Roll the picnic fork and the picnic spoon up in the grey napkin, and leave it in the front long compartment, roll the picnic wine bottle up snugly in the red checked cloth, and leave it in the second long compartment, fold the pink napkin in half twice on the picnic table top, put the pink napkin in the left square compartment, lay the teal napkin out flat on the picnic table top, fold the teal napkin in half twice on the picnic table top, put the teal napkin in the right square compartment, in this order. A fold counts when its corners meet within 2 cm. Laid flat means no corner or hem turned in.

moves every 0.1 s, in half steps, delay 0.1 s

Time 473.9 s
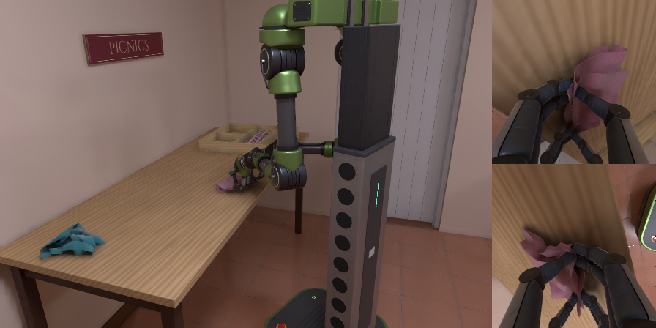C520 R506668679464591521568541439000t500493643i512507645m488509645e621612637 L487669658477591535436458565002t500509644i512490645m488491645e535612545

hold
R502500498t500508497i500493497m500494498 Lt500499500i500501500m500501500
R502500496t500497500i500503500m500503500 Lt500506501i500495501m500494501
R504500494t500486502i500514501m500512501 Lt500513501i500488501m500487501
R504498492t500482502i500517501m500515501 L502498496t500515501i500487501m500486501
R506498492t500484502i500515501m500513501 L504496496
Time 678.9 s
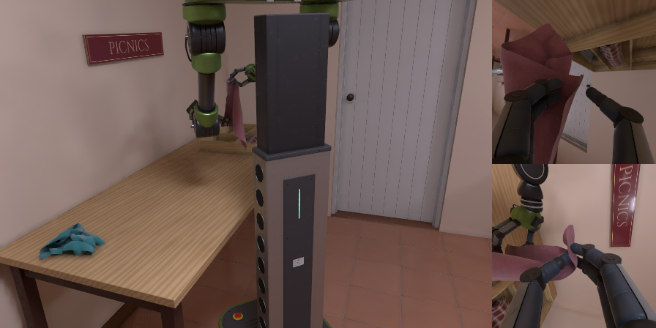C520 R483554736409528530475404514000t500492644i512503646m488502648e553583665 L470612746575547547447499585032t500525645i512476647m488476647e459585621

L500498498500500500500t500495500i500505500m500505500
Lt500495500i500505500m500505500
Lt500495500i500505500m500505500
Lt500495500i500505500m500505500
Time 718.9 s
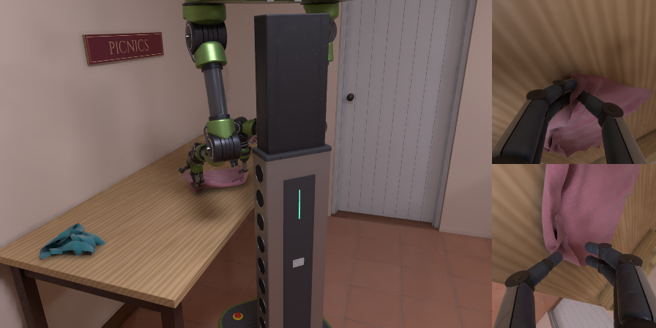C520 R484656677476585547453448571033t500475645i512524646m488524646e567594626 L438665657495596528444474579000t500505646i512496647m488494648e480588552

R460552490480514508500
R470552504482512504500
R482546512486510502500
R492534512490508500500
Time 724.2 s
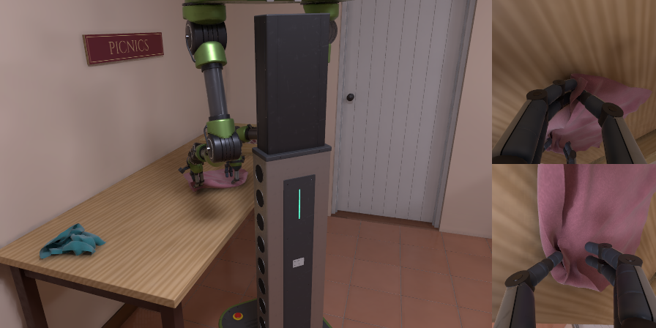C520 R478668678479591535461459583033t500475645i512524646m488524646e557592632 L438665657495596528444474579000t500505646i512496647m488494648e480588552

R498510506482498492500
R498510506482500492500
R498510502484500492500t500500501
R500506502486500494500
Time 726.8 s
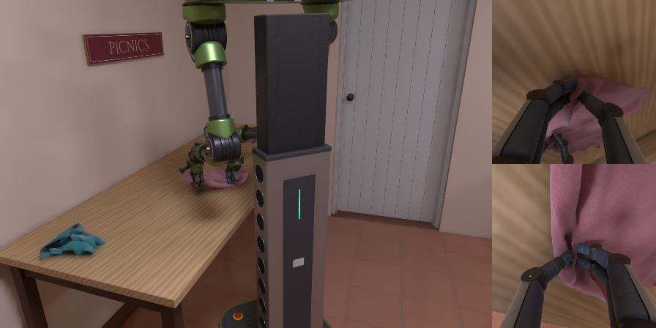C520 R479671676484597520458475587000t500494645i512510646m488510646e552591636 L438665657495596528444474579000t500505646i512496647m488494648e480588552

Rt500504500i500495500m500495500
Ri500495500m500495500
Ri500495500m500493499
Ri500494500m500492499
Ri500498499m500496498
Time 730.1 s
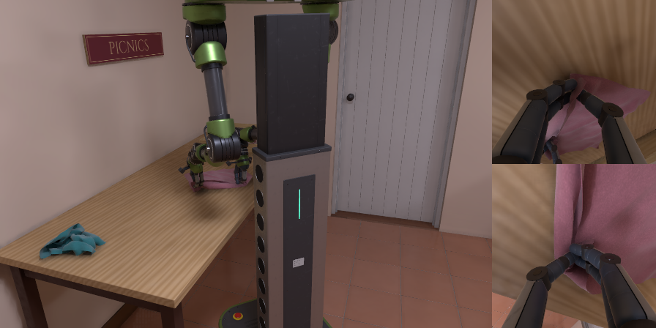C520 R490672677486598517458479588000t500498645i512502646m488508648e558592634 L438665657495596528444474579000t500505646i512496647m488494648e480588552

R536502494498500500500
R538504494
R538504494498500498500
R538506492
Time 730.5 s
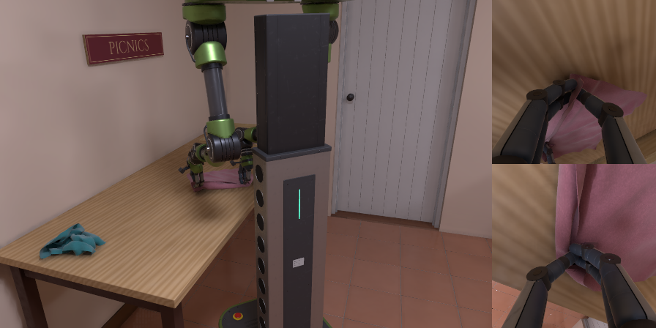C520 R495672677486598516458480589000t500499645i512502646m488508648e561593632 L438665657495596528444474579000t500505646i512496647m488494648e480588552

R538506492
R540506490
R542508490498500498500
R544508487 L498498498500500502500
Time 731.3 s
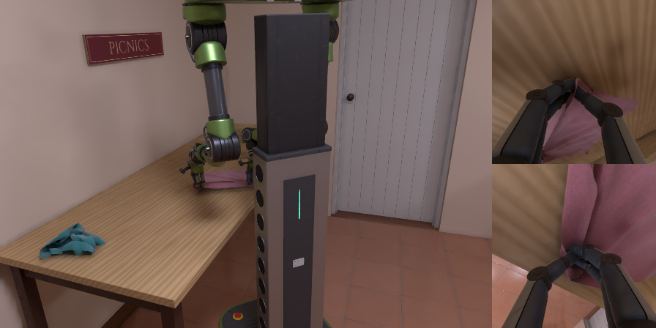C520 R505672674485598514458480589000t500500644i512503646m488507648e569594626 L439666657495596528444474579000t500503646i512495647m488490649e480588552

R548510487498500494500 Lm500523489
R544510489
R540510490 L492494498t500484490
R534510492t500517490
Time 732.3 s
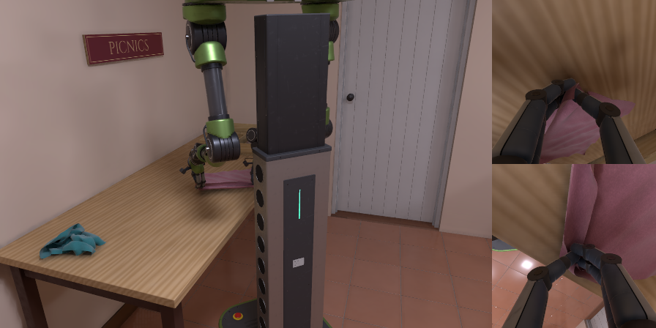C520 R509672672484598514458481589000t500500644i512503646m488507648e572594623 L439666657496596528444475579000t500498643i512494648m488487651e480588552

R492504492502502492500
R480498494504500492500
R474492498506500494500
R474486500506500496500
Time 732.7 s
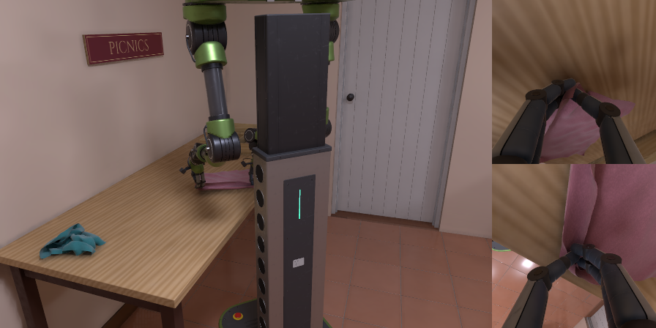C520 R506672671487598515458480589000t500500644i512503646m488507648e570594625 L439665657495596528444474579000t500498643i512494648m488488650e480588552

R476482504508502502500
R476480506510502506500
R478476510512502510500
R480472510512500512500
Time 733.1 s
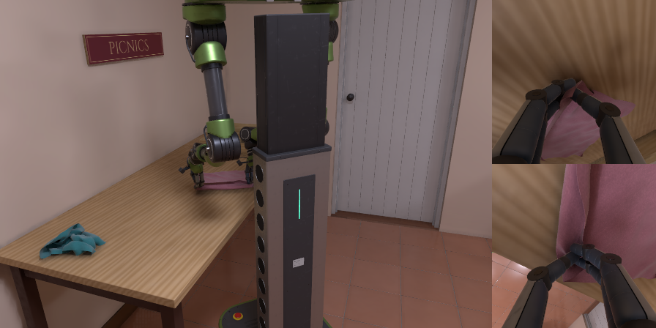C520 R502669672486597520459476588000t500500644i512503646m488507648e570594625 L438665657495596528445474579000t500498643i512494648m488491650e480588552

R482466512512500512500
R486466512512502512500
R490468512510502510500
R494476510508502508500
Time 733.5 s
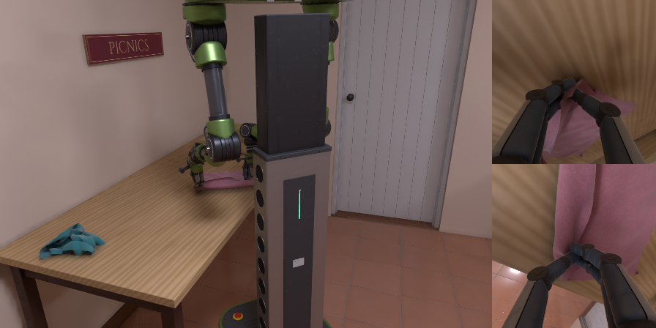C520 R499664675480594526462468586000t500500644i512503646m488507648e572594623 L438665657494596528445474579000t500498643i512494648m488492649e480588552

R498484508
hold
hold
hold
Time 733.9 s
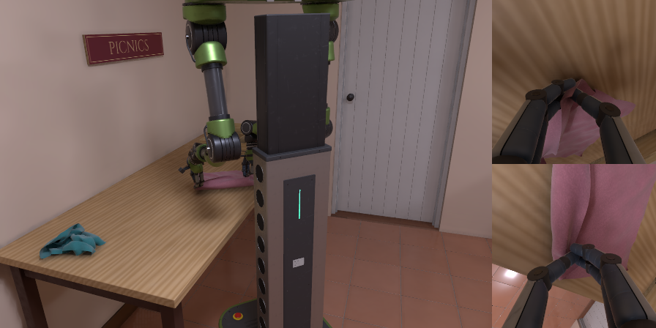C520 R498662676477593529463464586000t500500644i512503646m488507648e572594623 L438665657494596528445474579000t500498643i512494648m488493649e480588552

hold
hold
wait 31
B499501500
B491506500
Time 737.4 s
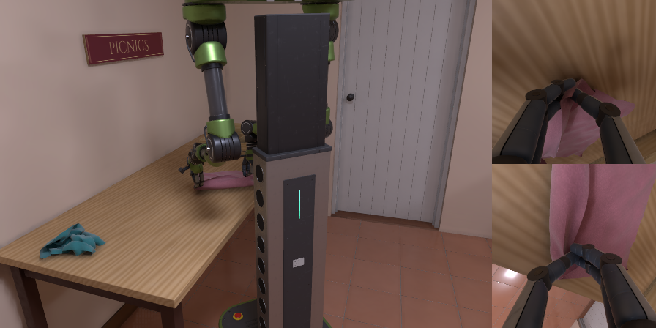C520 R498662676477593529463464586000t500500644i512503646m488507648e572594623 L438665657494596528445474579000t500498643i512494648m488493649e480588552

B478515500
B467522500
B463525500
B466523500
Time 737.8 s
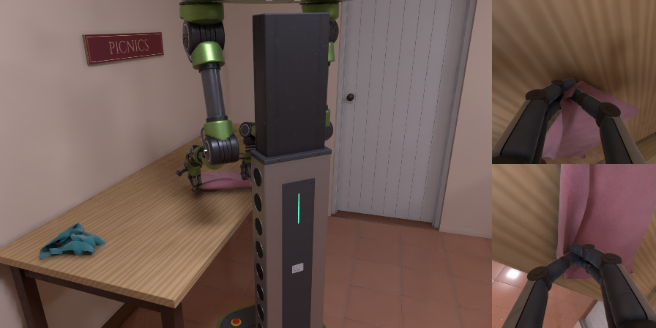C520 R495662661477593529463464586000t500500644i512503646m488507648e570594608 L435665643494596528445474579000t500498643i512494648m488493649e478587537

B476516500
B490506500
hold
hold
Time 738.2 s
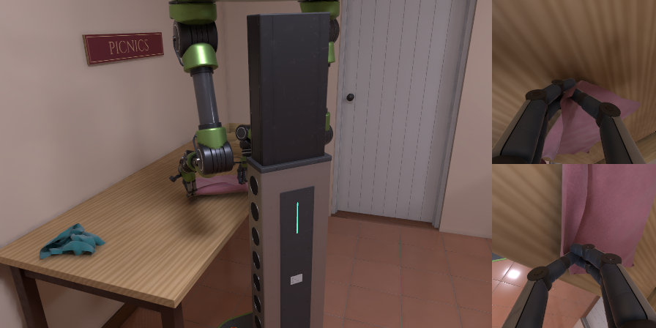C520 R493661653477593530463464586000t500500644i512503646m488507648e568594601 L433665634494596528445474579000t500498643i512494648m488493649e476588530

hold
hold
hold
hold
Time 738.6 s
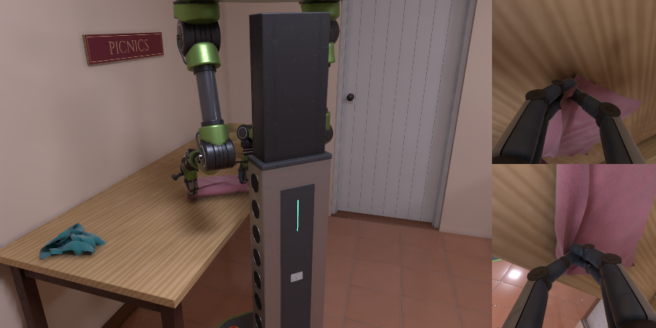C520 R494662655477593529463464586000t500500644i512503646m488507648e568594601 L434665636494596528445474579000t500498643i512494648m488493649e476588530

hold
hold
hold
hold
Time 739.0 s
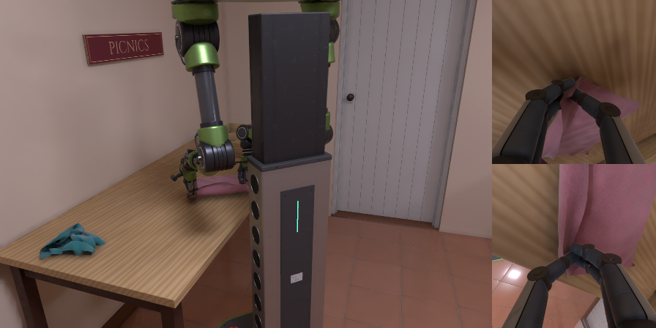C520 R494662654477593529463464586000t500500644i512503646m488507648e568594601 L433665635494596528445474579000t500498643i512494648m488493649e476588530

hold
R500498496
hold
hold
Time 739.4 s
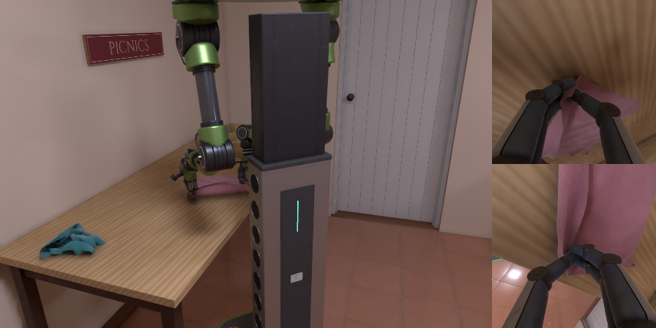C520 R494662654477593529463464586000t500500644i512503646m488507648e568594601 L433665635494596528445474579000t500498643i512494648m488493649e476588530

R502500498502500502500 L502500498
R504502498506500504500 L502500494
R504504494512502506500 L506502488
R504508490518502510500 L508504484
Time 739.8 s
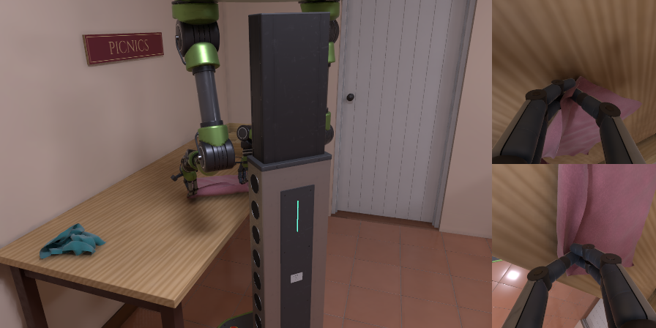C520 R494662654476592532464461585000t500500644i512503646m488507648e569594600 L434665635494596528445474579000t500498643i512494648m488493649e476588530

R504508488524504514500 L510506480
R506510486526504516500 L510506478
R506510488526504516500 L510506478
R504510488526502516500 L510506480
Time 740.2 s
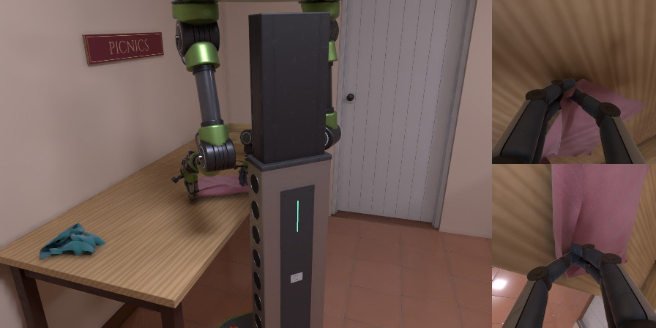C520 R494664653470584545469447579000t500500645i512503646m488507648e577593596 L435666631494596528445474579000t500498643i512494648m488493649e477586527

R506510488526502514500 L508506478
R506510486526502514500 L508506476
R504510486526504516500 L508506476
R506510486526504516500 L510506478
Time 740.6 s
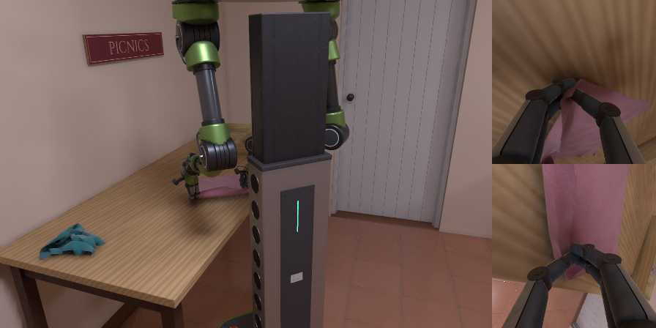C520 R495665651465574557475434571000t500500645i512503646m488507648e584591593 L436668628494596528445474579000t500498643i512494648m488493649e478585524

R506510488524504514500 L510506480
R504508490520502512500 L508506484
hold
L502502496
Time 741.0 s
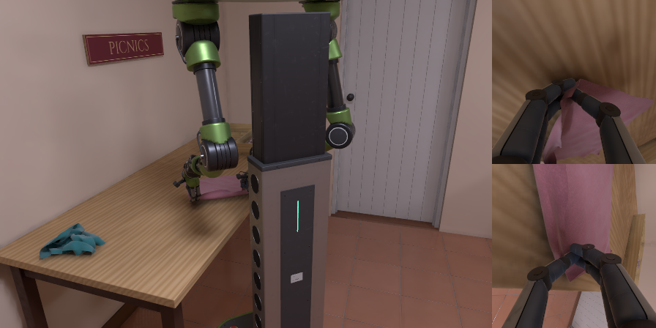C520 R495667649461564566481424562000t500500645i512503646m488507648e589590593 L438669625494596528445474579000t500498643i512494648m488493649e479584522

R500500500502500502500
hold
hold
hold
hold
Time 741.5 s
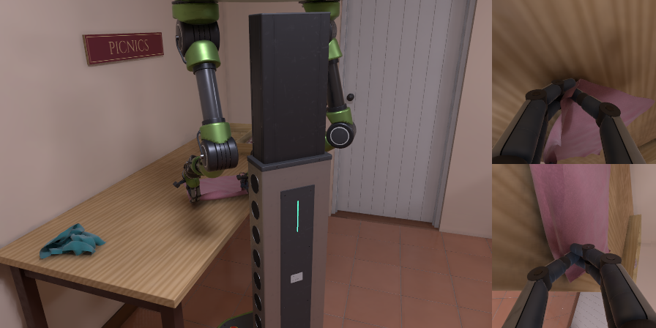C520 R495667649461563567482424562000t500500645i512503646m488506648e590590593 L438669625494596528445474579000t500498643i512494648m488493649e479584522

hold
R500500500
hold
hold
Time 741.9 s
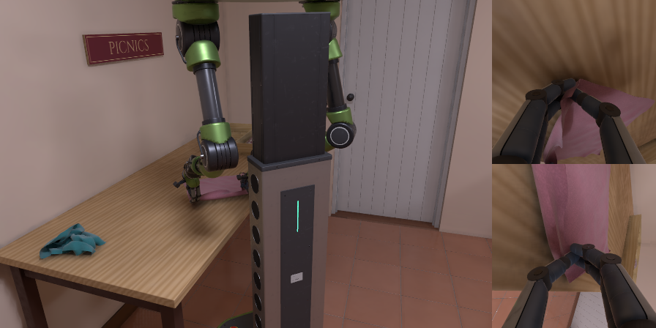C520 R495667649461563567482424562000t500500644i512503646m488506648e590590593 L438669625494596528445474579000t500498643i512494648m488493649e479584522

R500500500
hold
hold
hold
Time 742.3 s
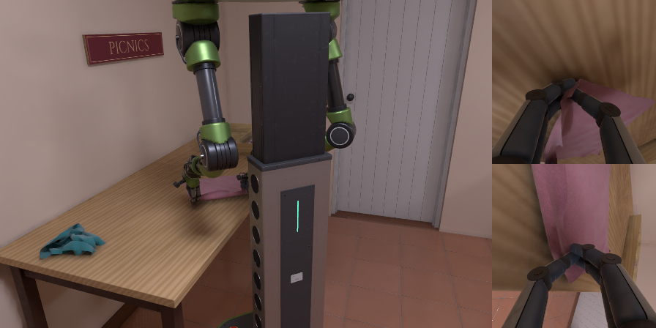C520 R495667650461563567482424562000t500500644i512503646m488506648e590590593 L438669625494596528445474579000t500498643i512494648m488493649e479584522

hold
hold
hold
hold
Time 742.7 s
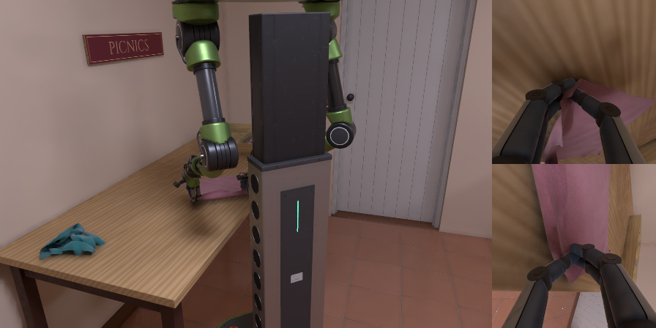C520 R495667650461563567482424562000t500500644i512503646m488506648e590590593 L438669625494596528445474579000t500498643i512494648m488493649e479584522

hold
hold
hold
hold
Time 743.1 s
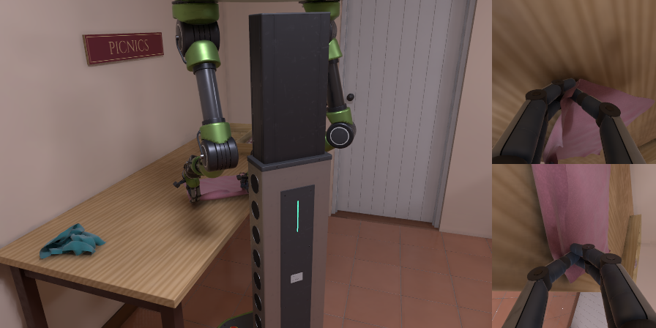C520 R495667650461563567482424562000t500500644i512503646m488506648e590590593 L438669625494596528445474579000t500498643i512494648m488493649e479584522

hold
R502500498t500514491i500489494m500485492 L502500498t500490494i500516492m500518491
R502500496t500500497i500501498m500497496 L502502496t500503499i500504496m500505496
R504500492t500485500i500513500m500510498 L504502492t500516501i500490498m500491497
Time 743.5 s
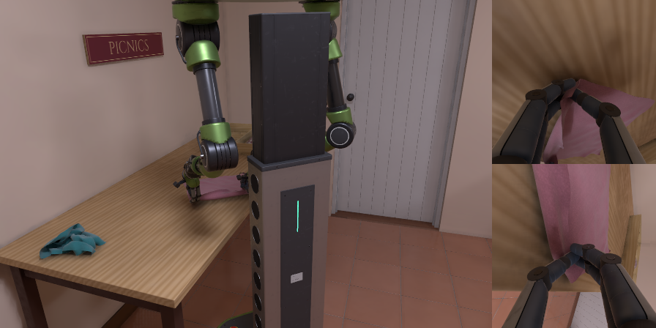C520 R495667649461563567482424562000t500500644i512503646m488506647e590590593 L438669625494596528445474579000t500499643i512494648m488493649e479584522

R506498486t500479501i500514500m500513499 L506502490t500521503i500488499m500486498
R510498480t500478502i500516501m500516500 L508502484t500523503i500484499m500485498
R512496474i500510501m500510501 L510500478t500515502i500489500m500490500
R516494464t500495501i500506501 L512496468t500506500i500495500m500496500
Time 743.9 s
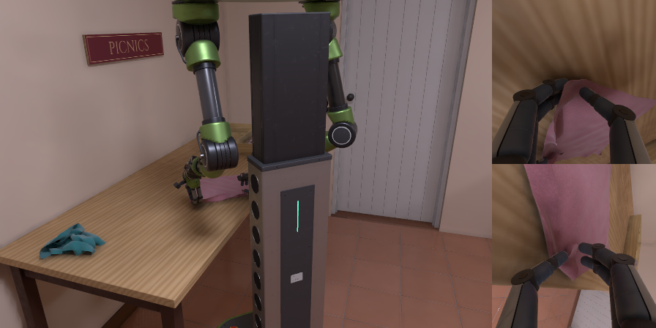C520 R497667647461563567482423562024t500478645i512519646m488520646e592590593 L439669623494596528445474579025t500522645i512480646m488479646e479583520

R517492456m500501501 L514492462t500501500
R518492460 L514490464t500499500m500501500
R514488468502498498500t500501500m500499500 L512488472498500500500
R506484482504494492500 L508484484
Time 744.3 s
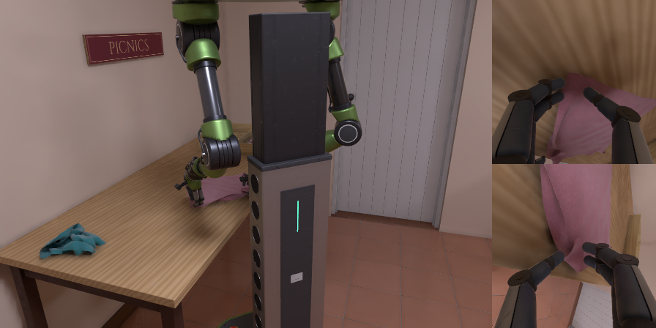C520 R499665640461563567481423561027t500477646i512521647m488522647e597588595 L441668617494596527445474579027t500522645i512479646m488479646e481580516

R502478492504490488500 L504476496496500500500
R498470502504486486500 L502468502494500500500
R498464506506486486500 L500462506494500498500
R500456514506486486500 L498454508494500498500
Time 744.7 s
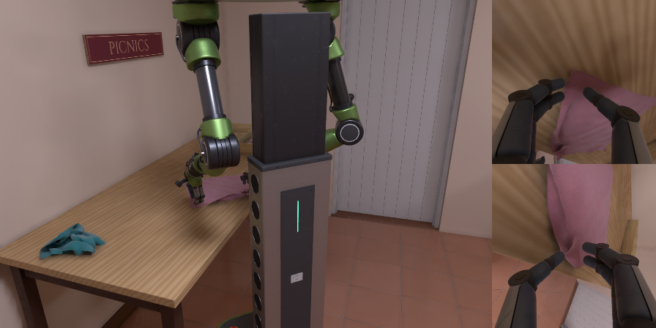C520 R499661639461564566472424558026t500478646i512521647m488521647e597588596 L441663616495597525445476580026t500522645i512479646m488479646e480579514

R500450518506486486500 L498446512
R502446524506486486500 L500442516494500500500
R502444528506488486500 L500442520
R502452526506490488500 L500448522496500500500
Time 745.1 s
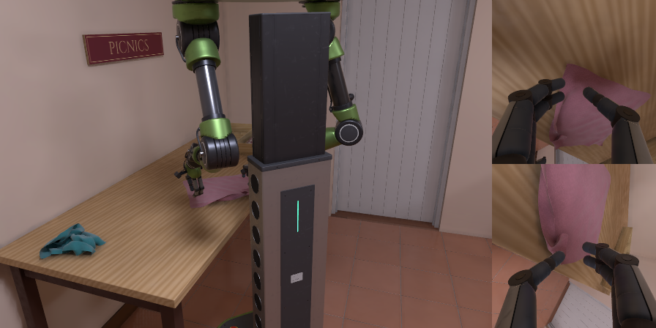C520 R500652643460565564461424553026t500478646i512521647m488521647e597588594 L441654619495597522444479580026t500522645i512479646m488479646e479580514

R502462524504494490500 L502460520
R502476514 L502474514498502498500
R500488508502498498500
hold
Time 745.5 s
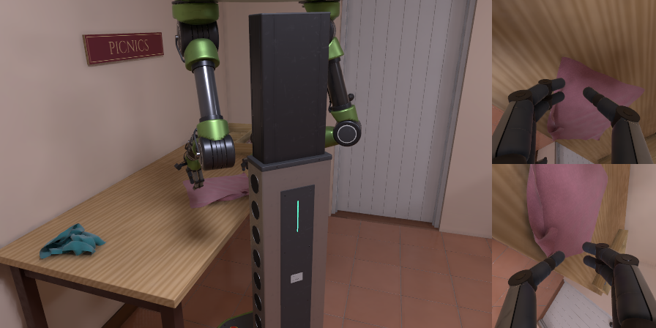C520 R500647646461566564456425550026t500478646i512521647m488521647e595589593 L441649621496598521445480581026t500522645i512479646m488479646e478580515

hold
hold
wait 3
L498502502
hold
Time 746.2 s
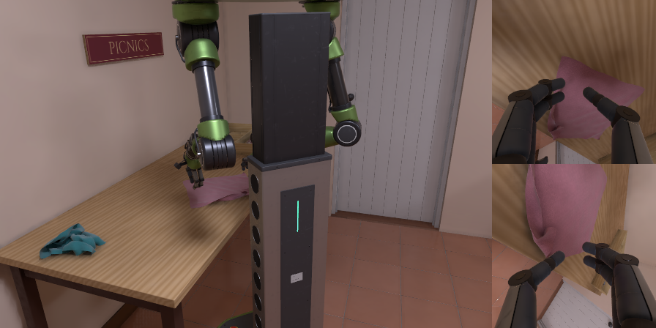C520 R500647646461566565456425550026t500478646i512521647m488521647e596589593 L441649621496598521445481581026t500522645i512479646m488479646e478581515

hold
hold
R500498504502496494500 L500498502
R498496510504490488500 L500498506
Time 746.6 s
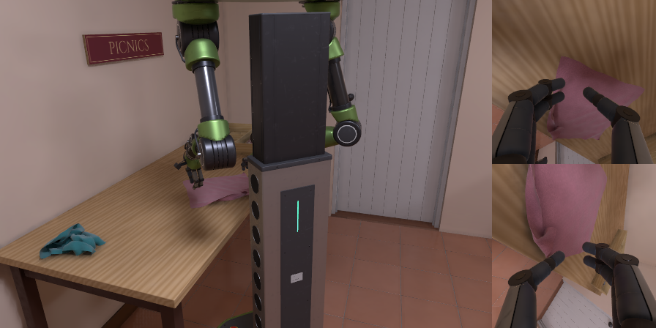C520 R500647646461566565456425549026t500478646i512521647m488521647e595589593 L441649622496598521445481581026t500522645i512479646m488479646e478581515

R496494518508484482500 L500498510
R496492524512478476500 L498496514498500500500
R494488530514470466500 L498494520498502500500
R494484536516462460500 L498492524
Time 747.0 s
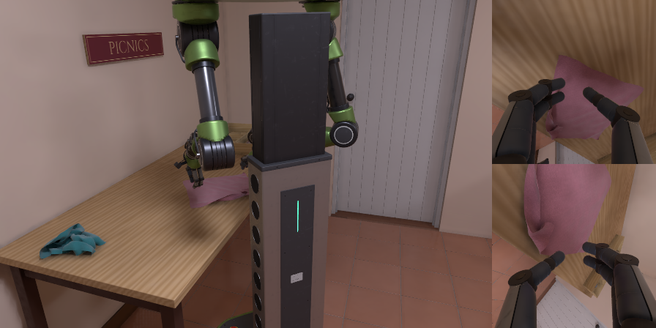C520 R499646650462567564441430539026t500478646i512521647m488521647e591590594 L441648624496598520445481581026t500522645i512479646m488479646e477582517

R492480540515456452500 L496492530498502498500
R494478542513452446500 L496492532498502498500
R494478540509448444500 L496490534
R496480536507446442500 L498490534498504500500
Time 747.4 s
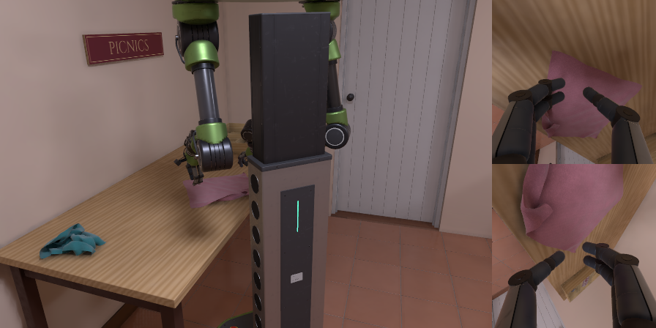C520 R498643657465573559415448514026t500478645i512521647m488521647e583592596 L440647629497598519446482582026t500522645i512479646m488479646e475584522

R498484530503444444500 L498490536496504500500
R500488524499442444500 L498490536
R498490522497440448500 L498490536498502498500
R496492520499438450500 L498490536498502498500
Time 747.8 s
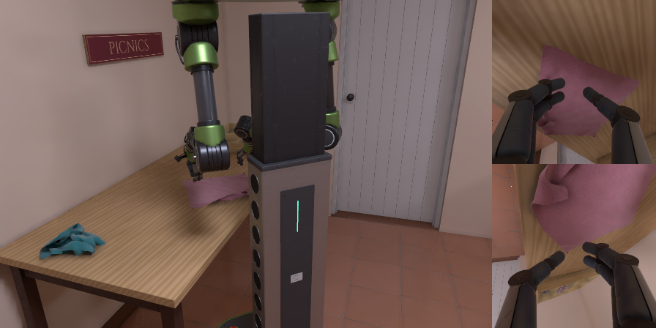C520 R498641661472583548404478483026t500478645i512521647m488521647e576593598 L440646635497598517447484584026t500522645i512479646m488479646e473587528

R492492522501434452500 L498490536498502498500
R488492524503432454500 L498490534498504500500
R488492524503432456500 L498492534498504500500
R488492522504432458500 L498490534498504500500
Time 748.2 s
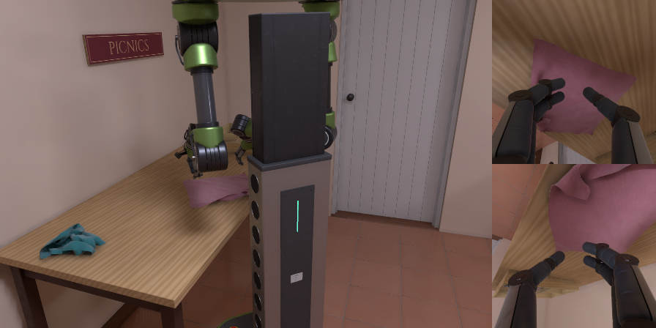C520 R496640665478589539415503447026t500478645i512521647m488521647e572593600 L440644641498599516449485585026t500522645i512479646m488479646e471589534

R492494518500432458500 L498490534498502498500
R498498514497432456500 L496488536498502498500
R504502510493432456500 L496490534496502498500
R508504506490432460500 L496490536
